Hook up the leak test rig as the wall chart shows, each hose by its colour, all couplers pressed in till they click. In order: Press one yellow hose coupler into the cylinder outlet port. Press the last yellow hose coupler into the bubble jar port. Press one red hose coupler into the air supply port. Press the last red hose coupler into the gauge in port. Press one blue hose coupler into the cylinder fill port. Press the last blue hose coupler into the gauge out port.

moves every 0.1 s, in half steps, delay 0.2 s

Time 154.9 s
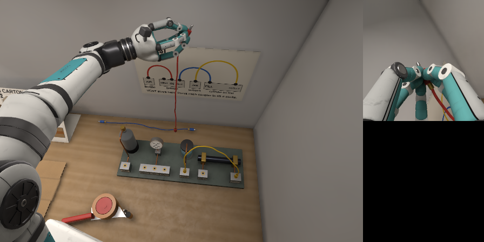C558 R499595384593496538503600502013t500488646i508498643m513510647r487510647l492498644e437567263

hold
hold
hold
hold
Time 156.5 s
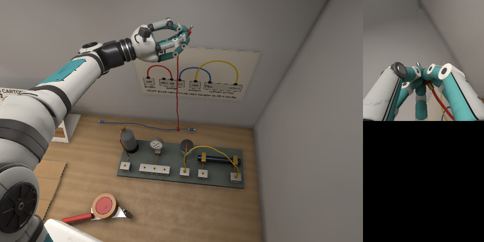C558 R499594383593496538503600502013t500488646i508498643m513510647r487510647l492498644e437566261

R497484455
R499486455
R499490455500502500500
R497492455
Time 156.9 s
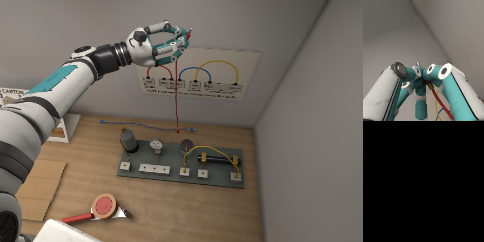C558 R498590373593496537503600501013t500488646i508498643m513510647r487510647l492498644e436563252

R495494452
R497496451500502502500
R497498451500504502500
R499504453500504502500
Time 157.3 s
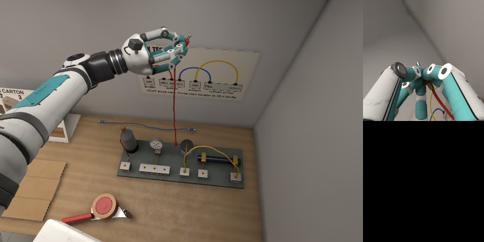C558 R497589363593496536503600501013t500488646i508498643m513510647r487510647l492498644e436561241

R499510455500504502500
R499510453500504502500
R499512451500504502500
R499512451500504502500
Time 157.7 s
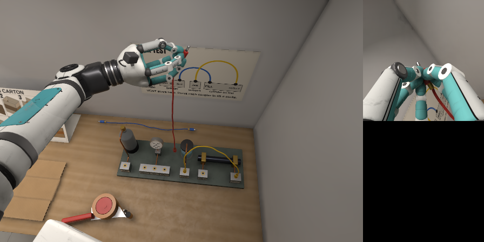C558 R496590354594497534502600501013t500488646i508498643m513510647r487510647l492498644e435560236

R501514453500504502500
R503514456499504504500
R504514458499504504500
R507514456500506502500
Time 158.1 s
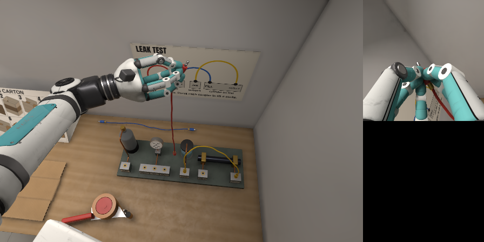C558 R495593344595499532501600500013t500488646i508498643m513510647r487510647l492498644e435560228

R507516456500506502500
R509516455500506502500
R509518453500508502500
R513518454500508502500
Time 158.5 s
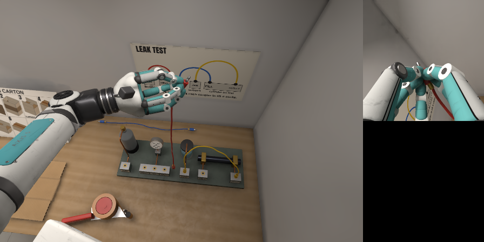C558 R496597335596500529500600500013t500488646i508498643m513510647r487510647l492498644e435560222

R514518458500508502500
R518518461500508502500
R521520465499508504500
R522520470499508504500
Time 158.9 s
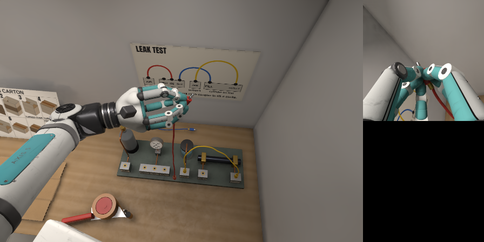C558 R498601326597501524498600500013t500488646i508498643m513510647r487510647l492498644e435561217

R524522472500508502500
R525522474500508502500
R527522477499508504500
R529522477499508504500
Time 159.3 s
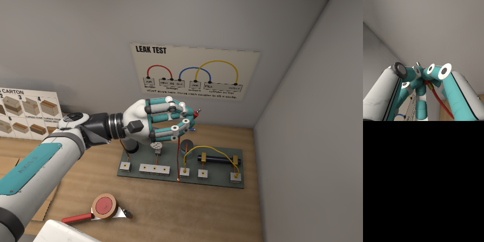C558 R502605319598503518497600500013t500488646i508498643m513510647r487510647l492498644e434561215

R531522478499510504500
R533520476499510504500
R535522476499508504500
R535522476501508504500
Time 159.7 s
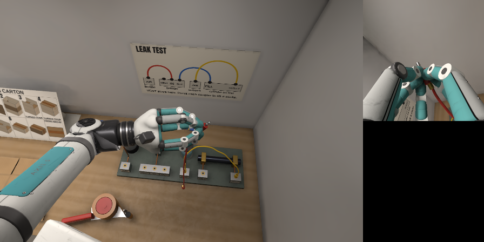C558 R508610314599506512494600499013t500488646i508498643m513510647r487510647l492498644e433561217

R537524479502510502500
R538524481500510502500
R538522481499508504500
R534518484499506504500
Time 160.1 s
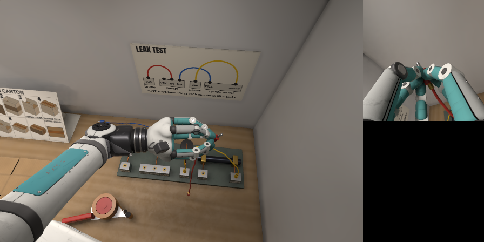C558 R516616309600508506492600500013t500488646i508498643m513510647r487510647l492498644e433560219

R525512489500504502500
R513506494
hold
hold
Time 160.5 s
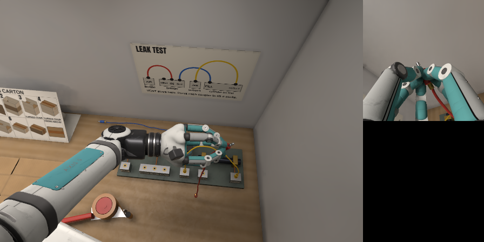C558 R522620306599510501490599500013t500488646i508498643m513510647r487510647l492498644e433560223

hold
hold
hold
hold
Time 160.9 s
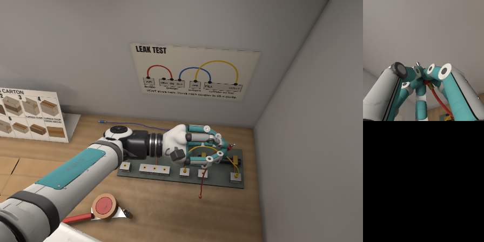C558 R523620306599510501490599500013t500488646i508498643m513510647r487510647l492498644e433560223

hold
hold
hold
hold
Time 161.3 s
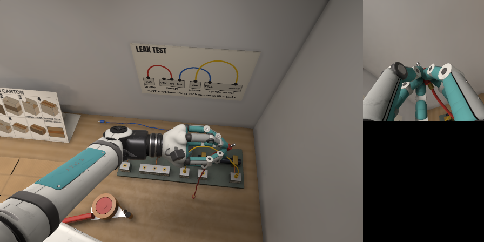C558 R523620306599510501490599500013t500488646i508498643m513510647r487510647l492498644e433560223

hold
hold
hold
hold
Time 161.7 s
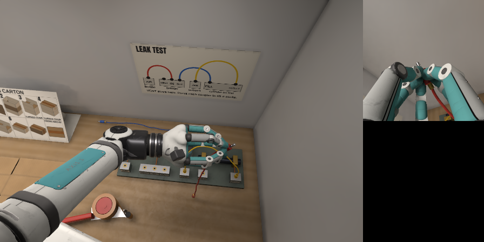C558 R523620306599510501490599500013t500488646i508498643m513510647r487510647l492498644e433560223

hold
hold
hold
hold
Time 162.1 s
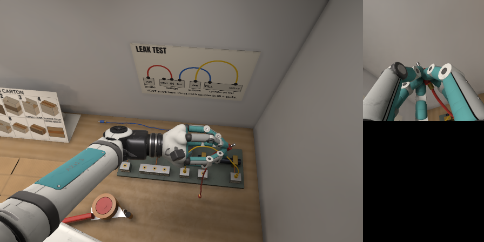C558 R523620306599510501490599500013t500488646i508498643m513510647r487510647l492498644e433560223

hold
hold
hold
hold
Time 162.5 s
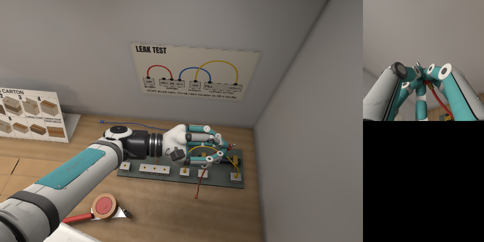C558 R523620306599510501490599500013t500488646i508498643m513510647r487510647l492498644e433560223

hold
hold
hold
hold
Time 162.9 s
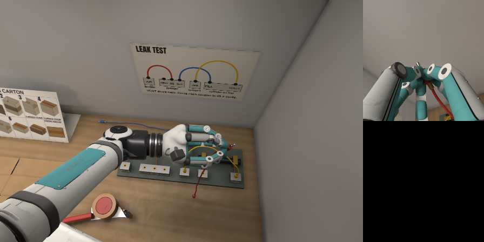C558 R523620306599510501490599500013t500488646i508498643m513510647r487510647l492498644e433560223

hold
hold
hold
hold
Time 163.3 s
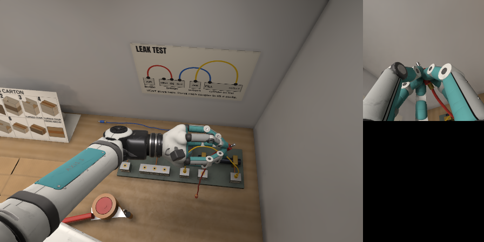C558 R523620306599510501490599500013t500488646i508498643m513510647r487510647l492498644e433560223

R490500498498500500500
R475504501
R462508505496498501500
R456512506495498503500
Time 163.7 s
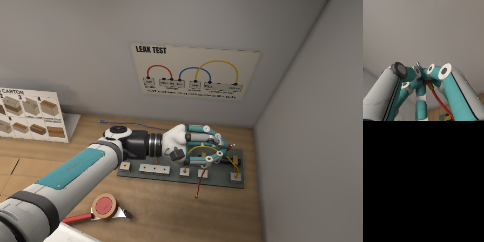C558 R521620306600510500490599499013t500488646i508498643m513510647r487510647l492498644e434560223

R452518505497498506500
R452522505500498510500
R454526505502496513500
R456530506505496515500
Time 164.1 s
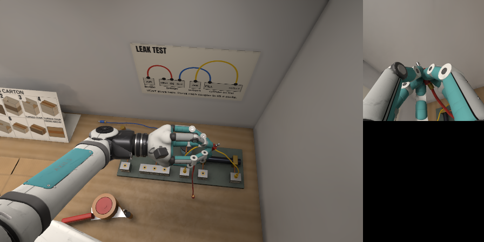C558 R512623307599512502488599497013t500488646i508498643m513510647r487510647l492498644e434560223

R460534506508498520500
R464536507511500525500
R470534506513500525500
R475532505514502523500
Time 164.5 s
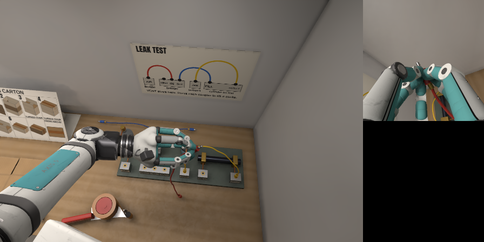C558 R501631309597525505475597501013t500488646i508498643m513510647r487510647l492498644e435560221

R481530504514504523500
R483530503513504525500
R483528503516504523500
R483526503516506523500
